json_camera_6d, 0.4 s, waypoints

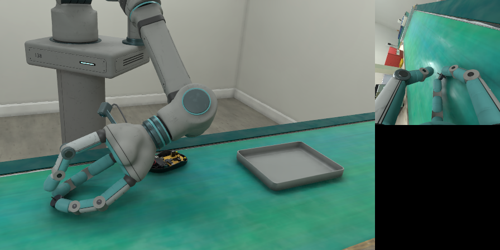R -219 115 601, -83 52 -22, 33 76 55, 23, tips 0 -21 179, 19 11 179, -19 10 179. Camera 388, 8 -92 -39
{"arm": {"position": [-0.219, 0.115, 0.601], "rotation": [-0.453, -0.382, 0.805, 0.334, 0.765, 0.551], "gripper": 0.023, "thumb": [0.000, -0.021, 0.179], "index": [0.019, 0.011, 0.179], "middle": [-0.019, 0.010, 0.179]}}

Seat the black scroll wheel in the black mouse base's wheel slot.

{"arm": {"position": [-0.216, 0.104, 0.597], "rotation": [-0.454, -0.382, 0.805, 0.358, 0.749, 0.557], "gripper": 0.019, "thumb": [0.000, -0.021, 0.178], "index": [0.017, 0.010, 0.178], "middle": [-0.016, 0.010, 0.178]}}
